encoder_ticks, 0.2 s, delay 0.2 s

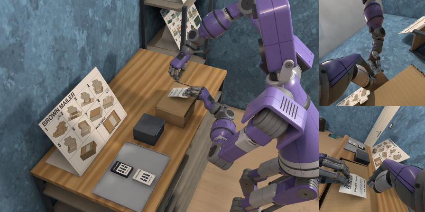R joints -27 147 20 93 15 29 86, 552 -154 979, 5 11 -99, 43 89 12, 0, tips 15 48 122, 22 50 125, 6 48 124, -12 51 121. L joints 53 4 -84 87 -89 -79 96, 478 -127 936, 98 -5 -20, -20 7 -98, 0, tips 15 -42 123, 20 -53 125, 4 -52 125, -12 -49 121. Torso joints 431. Base. Camera 66 1130 2067, 30 -66 -68, -91 -41 0
1742,3724,2281,3105,2223,2374,3031,0,15,48,122,22,50,125,6,48,124,-12,51,121,2656,2094,1090,3035,1037,1147,3141,0,15,-42,123,20,-53,125,4,-52,125,-12,-49,121,431,0,0,2048

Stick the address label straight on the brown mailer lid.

1743,3724,2281,3106,2223,2374,3032,0,21,81,100,18,25,111,5,38,118,-12,51,121,2641,2104,1112,3105,1134,1170,3063,0,15,-54,119,20,-46,122,4,-48,124,-12,-48,120,431,0,0,2048
